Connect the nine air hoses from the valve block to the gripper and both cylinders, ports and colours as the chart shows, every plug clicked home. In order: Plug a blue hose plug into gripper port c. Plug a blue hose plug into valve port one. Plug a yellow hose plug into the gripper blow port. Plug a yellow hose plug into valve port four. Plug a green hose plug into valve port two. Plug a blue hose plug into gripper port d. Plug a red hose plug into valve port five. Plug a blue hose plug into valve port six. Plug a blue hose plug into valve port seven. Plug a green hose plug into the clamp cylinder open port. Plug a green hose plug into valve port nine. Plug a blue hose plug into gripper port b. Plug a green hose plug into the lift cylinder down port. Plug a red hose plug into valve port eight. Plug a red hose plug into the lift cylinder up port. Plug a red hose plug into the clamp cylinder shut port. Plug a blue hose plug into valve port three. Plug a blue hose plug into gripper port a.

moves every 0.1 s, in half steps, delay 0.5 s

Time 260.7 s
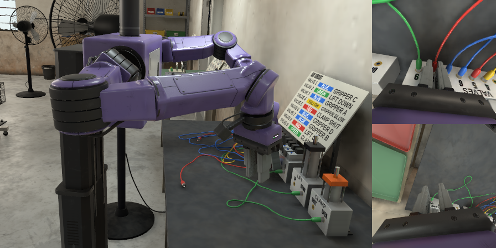C518 R545587425514598513436499577023e458539388 L588629535527596501491502600012e539528594

L500500500
L497500500
L494498499
hold
hold
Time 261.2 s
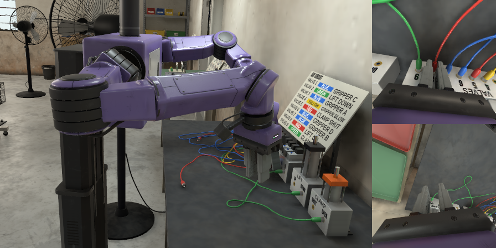C518 R545587425514598513436499577023e458539388 L588629535527596501491501600012e539528594

hold
hold
hold
L497498500500500500514
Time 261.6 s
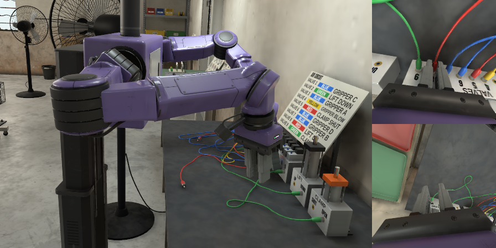C518 R545587425513598513436499577023e458539388 L588629535528596501491501600012e539528594

L499498498500500500511
L500498500
L500498500
L497488500
L492474499
L478458497500504500500e492472519
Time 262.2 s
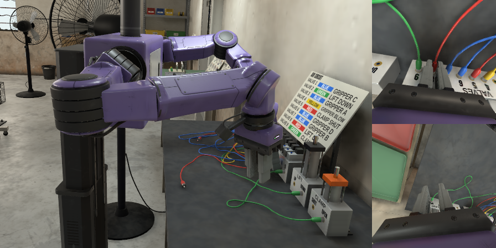C518 R545587425513598513436499577023e458539388 L588629535528596501491501600024e539527594

L461448494500510500500
L443444490500516500500
L432446486500520500500
L427458482500526500500e482464523
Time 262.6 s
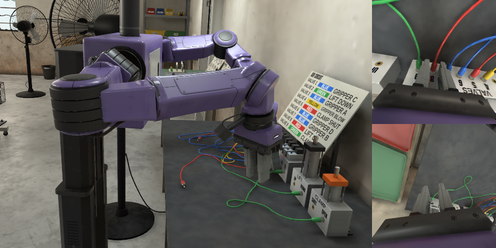C518 R545587425514598513436499577023e458539388 L587629534528596501491501600023e538527594

L427470479500532500500
L432486479500536500500
L436494475500540500500
L438502474501542502500e500504510
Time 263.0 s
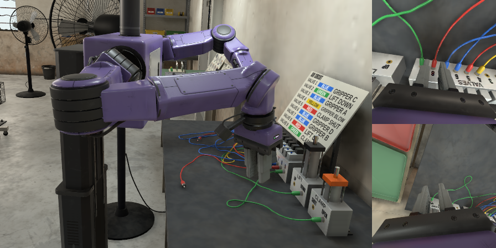C518 R545587425514598513436499577023e458539388 L582621534529596500496502600023e537521597

L440504473501544502500
L440506473501544502500
L440506473498544501500
L440506473498546501500
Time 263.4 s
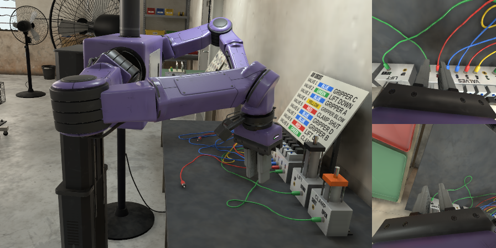C518 R545587425514598513436499577023e458540388 L569614530529596494513502599023e534516601

L438504474498546501500
L438506474500544500500e503510498
L436506475500544500500
L432508473500544500500
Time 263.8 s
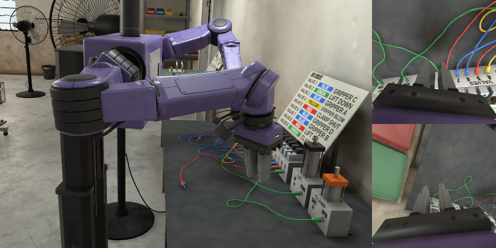C518 R545587425514598513436499577023e458539388 L559615526526596488538501593023e534516602

L427508472500544500500
L421510471500544500500e510512480
L414514472500542500500
L410516473500542500500
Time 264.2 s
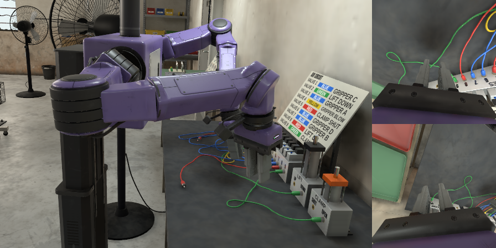C518 R545587425514598513436499577023e458539388 L549616522522596482559502581023e534517602

L408518474500542500500
L409516475500542500500e510518463
L415514476500538503500
L430512480500530503500
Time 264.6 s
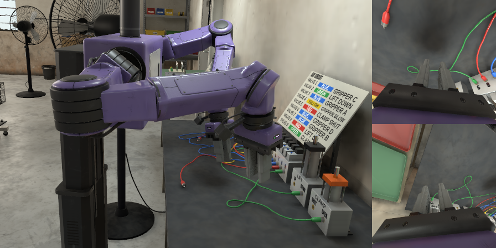C518 R545587425514598513436499577023e458539388 L537617517517596477578502563023e535518599

L449508485498522501500
L470506493500514500500
hold
hold
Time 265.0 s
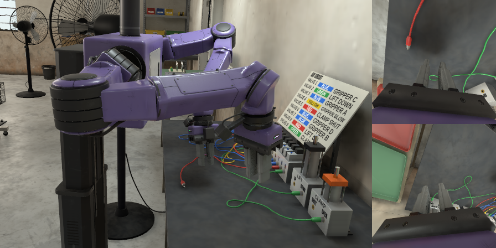C518 R545587425513598513436499577023e458539388 L520620512510596473592501539023e537520593

hold
hold
L492506499
L483512498500502500500
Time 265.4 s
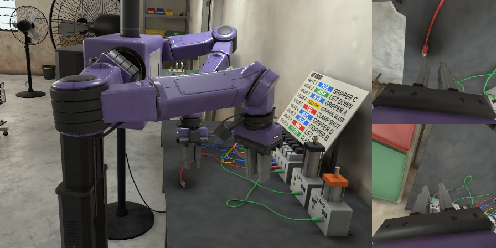C518 R545587425514598513436499577023e458539388 L510622510505596472597502524023e538523588

L471524494
L468530494499504498500
L474534495
L486530498
L494522499
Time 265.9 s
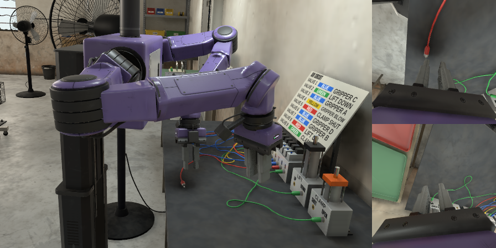C518 R545587425514598513436499577023e458539388 L509623509505596472597502523023e538523587

hold
hold
hold
hold
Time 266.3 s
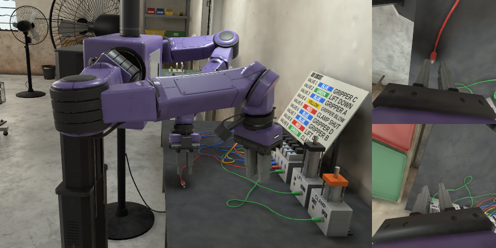C518 R545587425514598513436499577023e458540388 L504628509505596472598501521023e539527583

L498502501e501508504
L498508501501500502500
L498510501
L498512501
L498512501
L498512501
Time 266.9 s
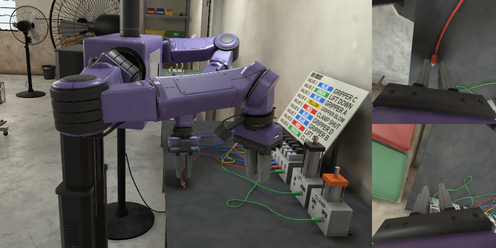C518 R545587425514598513436499577023e458540388 L504630508505596471598501521023e540530582

L500512500
L500510500
L500512500
L500510500
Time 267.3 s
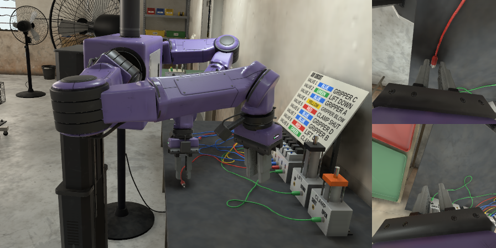C518 R545587425514598513436499577023e458540388 L503631509504596472598502521023e540531582

L500510500
L500508500
hold
L500504500
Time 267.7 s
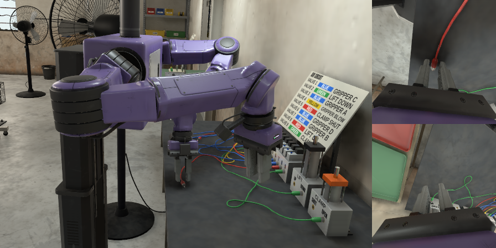C518 R545587425514598513436499577023e459540388 L503633509504596472598502521023e540533581

hold
L500502500
hold
hold
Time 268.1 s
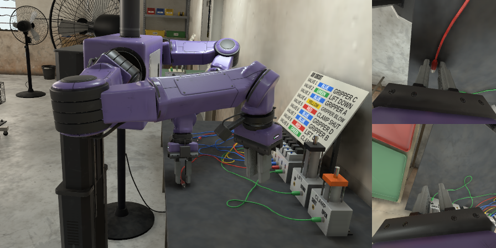C518 R545587425514598513436499577023e459540388 L503635509504596472598502521023e540534581

L498500501500500500477
hold
L500502503
hold
hold
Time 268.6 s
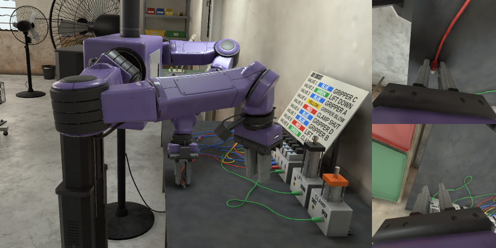C518 R545587425514598513436499577023e459540388 L503636509504596472598502521023e540535581

hold
hold
hold
hold
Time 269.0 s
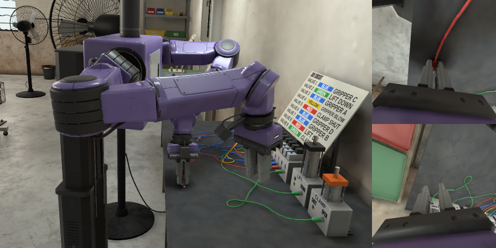C518 R545587425514598513436499577023e459540388 L503636509504596472598502521012e540535581

hold
L500490500
L501478502
L507464500500496500500
L519456498500492500500
L535458494500482500500
L551464492500474500500e496472518
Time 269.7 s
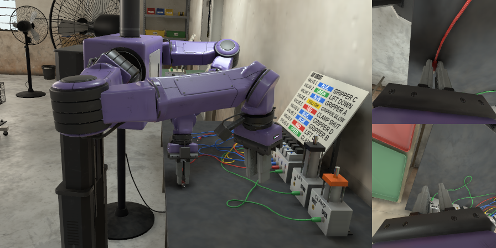C518 R545587425514598513436499577023e458540388 L503636509504596472598502521012e540535581

L564472489500468500500
L572476486500464500500
L575480487500462500500
L575482487502462499500e498488501
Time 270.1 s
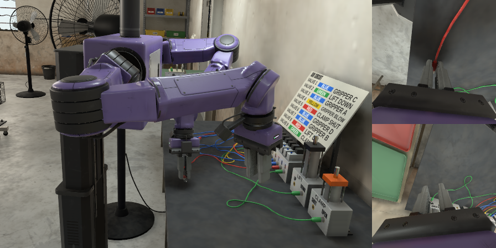C518 R545587425514598513436499577023e459540388 L505630509505596472597502524012e540531582

L573484488502462499500
L570484490502462499500
L567488493499462498500
L564492495499462498500
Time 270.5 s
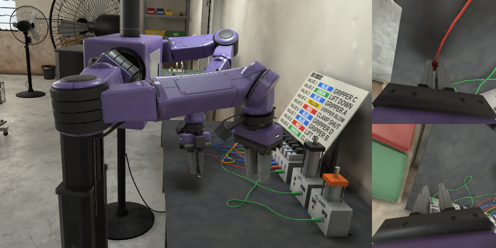C518 R545587425514598513436499577023e459540388 L516625506510596474591502542012e539526585

L562494496499460498500e499498496
L560496497500460500500
L560496497500460500500
L560496497500462500500
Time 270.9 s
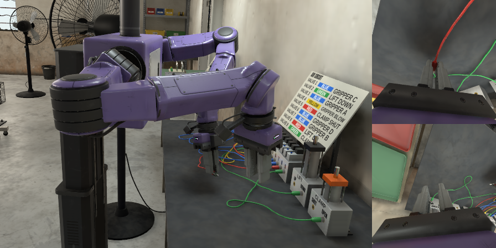C518 R545587425514598513436499577023e458539388 L528622504516596477579502561012e539524585

L560496497500462500500
L560496497500462500500e500502487
L559496499500462500500
L559496499500462500500
